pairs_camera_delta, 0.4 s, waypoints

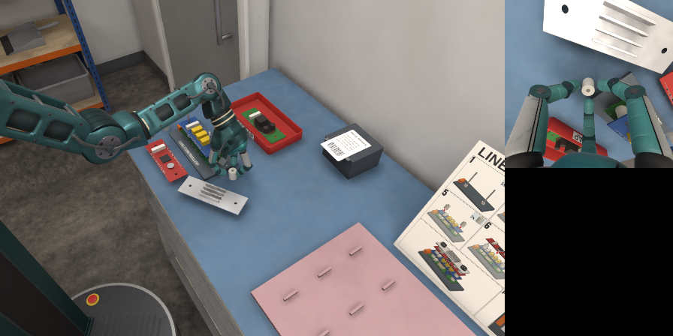R -55 1 1016, 1 67 74, -80 -45 41, 32, tips 0 -25 153, 21 12 153, -21 12 152. Base. Camera 790, -1 -67 -74

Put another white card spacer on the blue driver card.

position x=+0 y=+5 z=+6 rotation rx=+0.1 ry=+0.0 rz=-0.1 grip=+1 thumb thumb_x=+0 thumb_y=+0 thumb_z=+0 index index_x=+0 index_y=+0 index_z=+0 middle middle_x=+0 middle_y=+0 middle_z=+0 | base forward=+0 left=+0 turn_left=+0.0
